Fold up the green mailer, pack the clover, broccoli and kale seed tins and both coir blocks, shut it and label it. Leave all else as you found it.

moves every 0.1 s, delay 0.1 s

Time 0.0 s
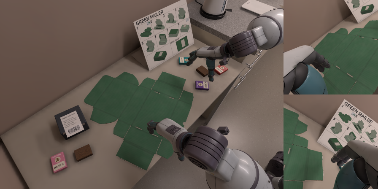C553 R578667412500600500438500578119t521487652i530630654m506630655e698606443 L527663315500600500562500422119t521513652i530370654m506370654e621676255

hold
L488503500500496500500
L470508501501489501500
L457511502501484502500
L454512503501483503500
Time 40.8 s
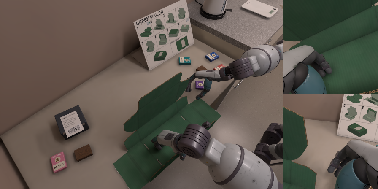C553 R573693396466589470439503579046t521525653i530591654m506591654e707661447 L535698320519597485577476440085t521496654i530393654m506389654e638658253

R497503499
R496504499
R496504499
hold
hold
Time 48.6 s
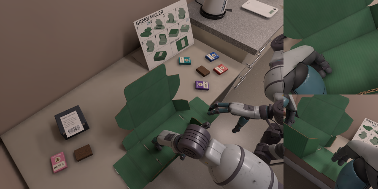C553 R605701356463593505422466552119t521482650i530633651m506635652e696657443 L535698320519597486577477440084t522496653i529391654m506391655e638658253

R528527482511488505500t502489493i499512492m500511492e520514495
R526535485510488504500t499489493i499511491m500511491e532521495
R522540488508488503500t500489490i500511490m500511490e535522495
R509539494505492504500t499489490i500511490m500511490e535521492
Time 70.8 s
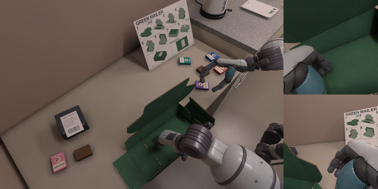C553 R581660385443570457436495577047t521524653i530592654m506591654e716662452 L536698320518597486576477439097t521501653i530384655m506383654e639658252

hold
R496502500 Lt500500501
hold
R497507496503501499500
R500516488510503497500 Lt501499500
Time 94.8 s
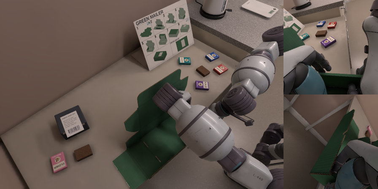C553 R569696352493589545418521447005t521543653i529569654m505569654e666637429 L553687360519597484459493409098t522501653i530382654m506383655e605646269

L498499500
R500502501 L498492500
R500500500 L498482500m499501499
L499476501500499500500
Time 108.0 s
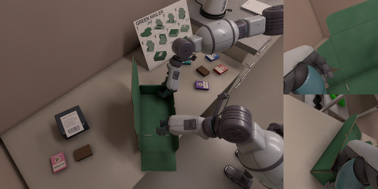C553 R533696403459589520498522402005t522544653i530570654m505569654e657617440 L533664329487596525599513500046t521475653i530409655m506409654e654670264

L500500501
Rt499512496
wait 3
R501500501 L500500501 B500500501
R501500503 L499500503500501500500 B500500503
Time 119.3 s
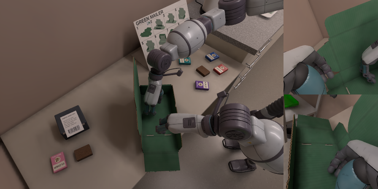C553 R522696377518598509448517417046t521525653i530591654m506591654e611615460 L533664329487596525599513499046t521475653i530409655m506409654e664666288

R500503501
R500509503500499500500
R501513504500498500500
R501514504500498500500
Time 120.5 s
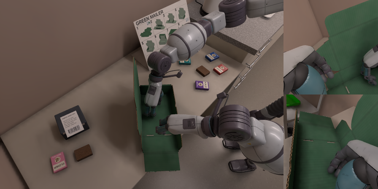C553 R522700378516598508449515415046t521524653i530591654m506590653e613618459 L532665328490596527599511500046t521475653i530409655m506409654e663666288

L475533461513498490500
Rm500504503 L479539472509498494500
Ri500503500m500505503 L483543482504499498500
Rm500506503 L480541490
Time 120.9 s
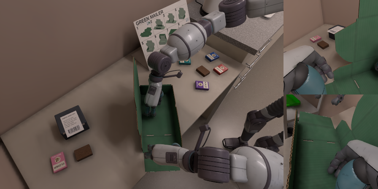C553 R522700377516598508449515415045t521524653i530590655m506589654e613618460 L523680312503589545600496502046t521475653i530409655m506409654e657661285

Rm499506503 L472532493500500502500
Rm499506503 L460518496
L454507500499499501500
Rm499507503 L466499514
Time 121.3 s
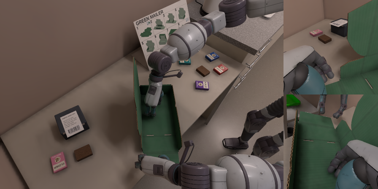C553 R522700378516598508449515415046t521524653i530592655m506590654e613618460 L512694309503588547600496502046t521475653i530409655m506409654e649657289

Ri500499500 L487500529
Rm499508504 L499501536
L502499535
Rm500508504 L514499522
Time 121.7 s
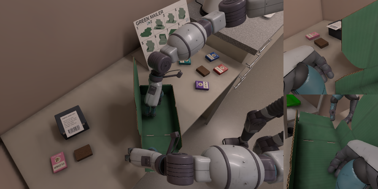C553 R522700378516598508450515415046t521524653i530591655m506590654e613618460 L505694318503589546600496502046t521475653i530409655m506409654e642654295

L528502510
L535502505
Rm499509503 L535501509
L531501518i500502500
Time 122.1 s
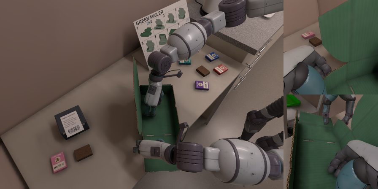C553 R522700378516598508449515415046t521524653i530591655m506590654e613617460 L514693325501589545600497503047t521475653i530407655m506409654e652662295

Rm499510503 L525501525
L517501530i500503500
L509501532i500503499
R500509503 L501501533
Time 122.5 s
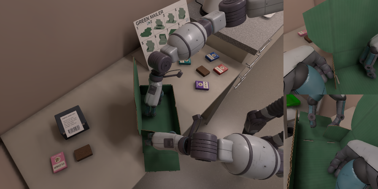C553 R522700378516598508449515415046t521524653i530591655m506590654e613618460 L526693334501589545600497503046t521475653i530408655m506409654e662668297

Rm499510503 L495501531
L489501527i501500500
L487501522e487495509
L490501514i501499501e491496503
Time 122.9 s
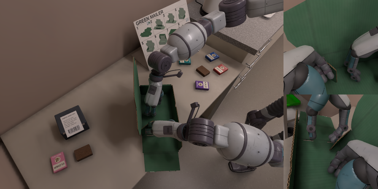C553 R522700378516598508449515415046t521524653i530591655m506591654e613617460 L525693347502589545600496503045t521475653i530411654m506409654e660669304

Rm499510504 L497502501i500498501
L510501483
L519501470
L515502475
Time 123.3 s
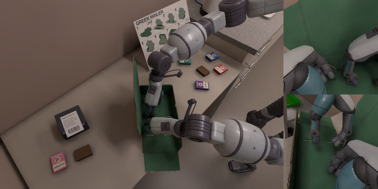C553 R522700378516598508449515415046t521524653i530591655m506591654e613617460 L525693348502589545600496503046t521475653i530409655m506409654e659668303

L505502490
Rm499511503
L498502501
hold
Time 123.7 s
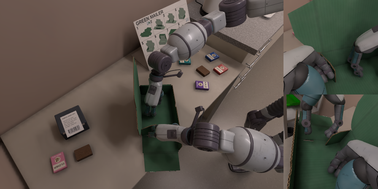C553 R522700378516598508449515415046t521524653i530591655m506591655e613617460 L529693341502589545600497503046t521475653i530409655m506409654e663670298

hold
L497502499
hold
hold
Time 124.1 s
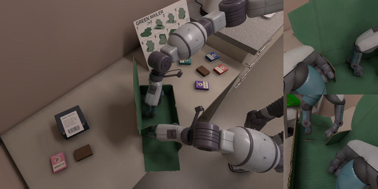C553 R522700378516598508449516415046t521524653i530591655m506591654e613617460 L529693341502589545600496503046t521475653i530409655m506409654e663670298

hold
L504502481
L509503461
L510502449
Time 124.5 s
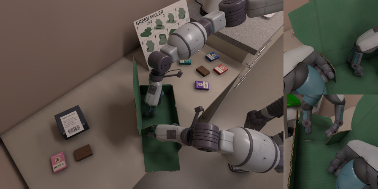C553 R522700378516598508449515415046t521524653i530591655m506591654e613617460 L529693339502589545600496503046t521475653i530409655m506409654e664669297

L508502449
L507502451
L509502455500498500500
L517501468497493501500
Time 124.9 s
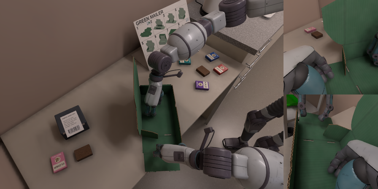C553 R522700378516598508449516415046t521524653i530591655m506591654e613617460 L534694318502589545600497503046t521475653i530409655m506409654e669668285

L527502482495488502500
Rm499512504 L533501491494485503500
L532501495494485504500
L519501498496490502500
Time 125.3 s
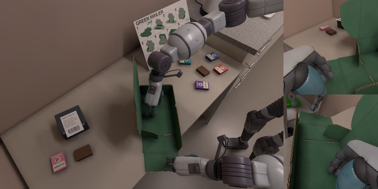C553 R522700378516598508449516415046t521524653i530591655m506591654e613618460 L544693307492591540598501518046t521475653i530409655m506409654e684672282

L505502503498495500500
L496502517499495500500
L496503533500493499500
L496501543500491499500
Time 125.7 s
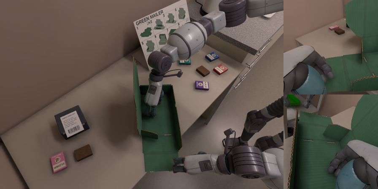C553 R522700378516598508449516415046t521524653i530591655m506591655e613617460 L548693309485592535596504529046t521475653i530409655m506409654e691676286

L493499541499490500500
L483501524499489500500e486505532
L472501506500488500500e477497511
Rm499511503 L466501498500488500500e472493506
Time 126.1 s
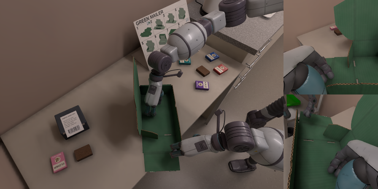C553 R522700378516598508449515415047t521524653i530591655m506592655e613617460 L545693323481593533590503543046t521475653i530409655m506409654e688680302

L467502502500489500500e471492504
Rm499511503 L469501512499493500500e472490501
L473501520499498500500e474491504
L479501527500504500500e480494506
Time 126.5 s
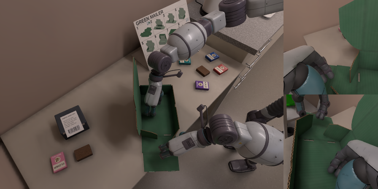C553 R522700378516598508449516415047t521524653i530591655m506592654e613617460 L532694325477593530583503555047t521476653i530409655m506409654e676676303

L487502531500510500500
L493502531500512500500
L497500530500512501500t502499500
L502502529500511500500
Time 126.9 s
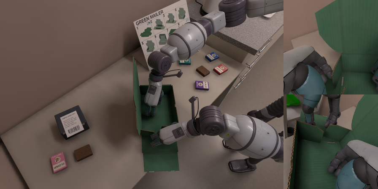C553 R522700378516598508449515415047t521524653i530591655m506592654e613617460 L526693337480593532589503546046t520475653i530409655m506409654e669674304

L505502525500510500500
L504501516t501501499i500500499
L501501506501502500500
Rm499510504 Lt501502500
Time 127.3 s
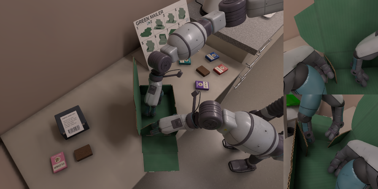C553 R522700378516598508449515415047t521524653i530591655m506592654e613617460 L528694347484593534594504534044t522473653i530409655m506409654e668673305

hold
Lt500502501
L499501496500501500500t500504500i500497500m500497500
L499500479498506499500t499509500i500494501m500494500
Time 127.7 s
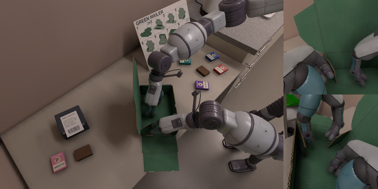C553 R522700378516598508449515415047t521524653i530591655m506592655e613617460 L528693347484593534594504533046t522475653i530409654m506409654e668673305

L499499459497512497500t499513500i500491501m500491500
L498498447496515497500t499516499i500490500m500490500
L499498447496515497500t500514500i500489500m500489500
Rm500509503 L505500454496513499500t500509500i500489500m500489500
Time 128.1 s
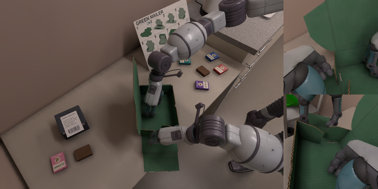C553 R522700378516598508449515415047t521524653i530591655m506591655e613617460 L529692331492595531599502517071t521490653i530398655m506398655e666669291

L512503462495510502500t500507501i500489500m500489500
L526510477494505507500t500507500i500489500m500489500
Rm499510503 L538515490493500512500t500509500i500489500m500489500
L546519499492497515500t500510500i500489500m500489500
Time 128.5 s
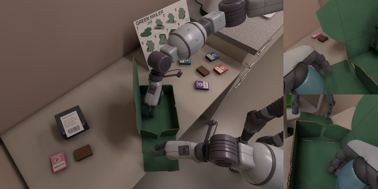C553 R522700378516598508449515415046t521524653i530591655m506591655e613617460 L536694317490596524599510505096t521500653i530384655m506384655e673666277

L548519502491496516500t500511499i500491499m500489500
Rm499510503 L549520503491496516500t500510498i500491498m500489499
L548522503492496516500t500510496i500490496m500489497
L545526502492496514500t500512494i500489494m500489495
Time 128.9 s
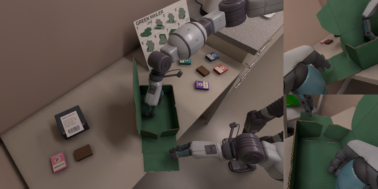C553 R522700378516598508449515415047t521524653i530591655m506592655e613618460 L556701317466593511594533508119t521513652i530370653m506370654e703674278

L542530501492495511500t500512493i500487492m500489493
L537535501492495508500t499511492i500489492m500489492
L531538502493495506500t496511493i500489492m500489492
L517538503495496505500t500512492i500490491m500489491
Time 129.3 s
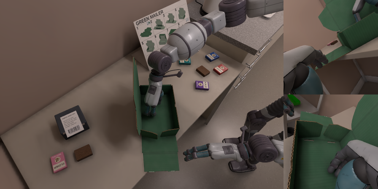C553 R522700378516598508449515415047t521524653i530591655m506592655e613617460 L572713316452588499587548509119t521527644i530356645m506356646e731680294

L502536505497498505500t501511492i500489491m500489491
L492534507498499505500t503509492i500489490m500489490
L491532507499500504500t501506494
Rm500509503 L494521505t500505495
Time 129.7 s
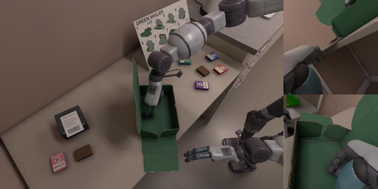C553 R522700378516598508449515415047t521524653i530591655m506592654e613617460 L573728318446584494583555509119t522541634i530343633m506342634e737683311

L497508501500500501500
hold
hold
hold
Rm499509503
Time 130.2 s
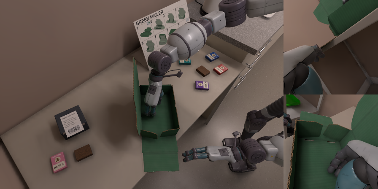C553 R522700378516598508449515415047t521524653i530591655m506592654e613617460 L572731318444583494582556509119t521545630i530341631m506340632e736684316

L499501501
hold
L499501501
hold
Rm499508503
hold
L491501500
L476501501
L464500502500501500500
